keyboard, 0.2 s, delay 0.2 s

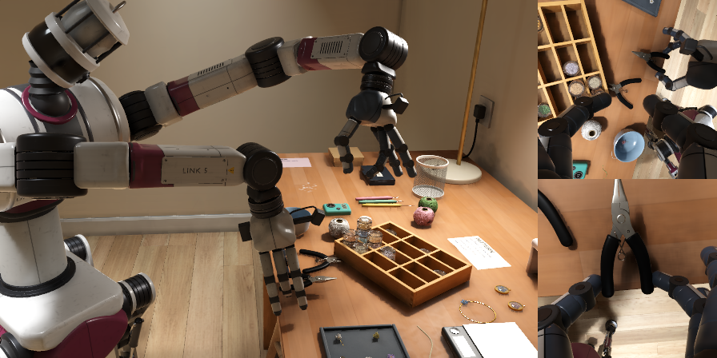R 33 547 799, 23 97 -1, 6 -2 -100, 47, tips 0 -33 145, 23 77 145, 0 31 146, -23 78 145. L 177 364 906, -19 89 -42, -92 -31 -25, 31, tips 0 25 145, 23 -102 129, 0 -24 147, -23 -102 129. Camera 576, 0 39 92, 100 0 0

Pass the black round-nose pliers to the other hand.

R> x15 L> x1
